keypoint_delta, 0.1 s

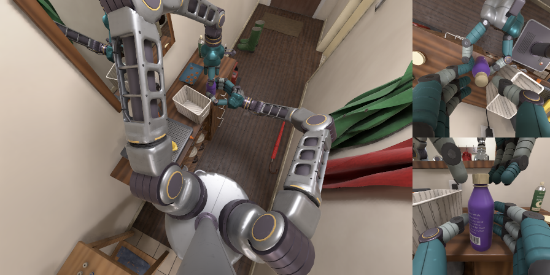R 39 932 749, -90 0 43, 43 0 90, 60, tips 0 -46 232, 37 42 234, 0 42 234, -37 42 234. L 31 811 753, -1 100 -2, -5 -2 -100, 60, tips 0 46 232, 37 -43 235, 0 -43 234, -37 -43 235. Camera 1020, 0 92 39, 100 0 0

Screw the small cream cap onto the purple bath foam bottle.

R500500500507500514494500487t500523494i500487497m500487497r500487497 L501500500537500503461498498t500501500i500500500m500500500r500500500
